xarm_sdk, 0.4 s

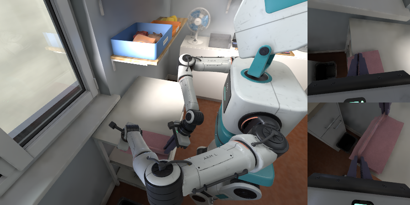R 352 155 831, 39 19 -90, 43 -90 0, 12. L 602 174 831, 47 -30 -83, 1 -94 34, 5. Base. Camera 254 578 1545, 27 -70 -66, -94 -34 -2
right.set_servo_cartesian([352.0, 155.2, 831.0, -179.8, -26.0, 25.2])
right.set_gripper_position(77)
left.set_servo_cartesian([601.6, 173.9, 831.0, 157.6, -26.2, 10.9])
left.set_gripper_position(31)
base.move(0.0, 0.0, 0.0)

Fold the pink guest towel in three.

right.set_servo_cartesian([357.3, 131.9, 870.0, -179.7, -26.1, 23.3])
right.set_gripper_position(41)
left.set_servo_cartesian([605.2, 147.0, 869.9, 160.2, -27.6, 9.2])
left.set_gripper_position(0)
